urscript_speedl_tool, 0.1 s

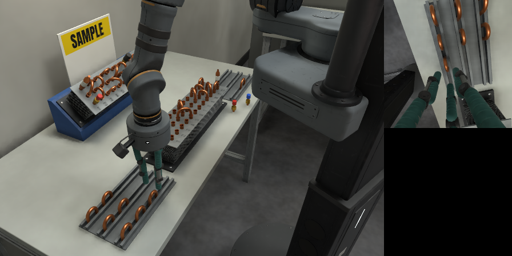R -102 599 577, 0 100 0, -100 0 -4, 31. Base. Camera 678, 0 60 80, 100 0 0

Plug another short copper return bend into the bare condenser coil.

speedl(in_tool([-0.002, 0.000, 0.059, 0.00, 0.00, 0.00]), a=5)
rq_move(194)
set_base([0.000, 0.000, 0.00])
